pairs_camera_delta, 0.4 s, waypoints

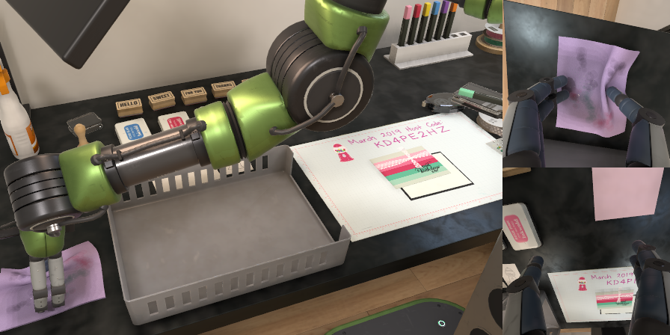R 166 -202 1072, -2 77 64, 95 -19 26, 126, tips 0 -75 146, 12 74 147, -12 74 147. L -308 175 741, -18 83 53, -42 -55 72, 56, tips 0 39 146, 12 -35 147, -12 -32 146. Camera 623, 0 -77 -63

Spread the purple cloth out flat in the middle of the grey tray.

R: position x=+0 y=+0 z=+0 rotation rx=+0.1 ry=+0.0 rz=+0.0 | L: position x=+2 y=+5 z=-1 rotation rx=+1.2 ry=+1.9 rz=-2.3 grip=-1 thumb thumb_x=+0 thumb_y=-2 thumb_z=+0 index index_x=+0 index_y=+1 index_z=+0 middle middle_x=+0 middle_y=-4 middle_z=+1
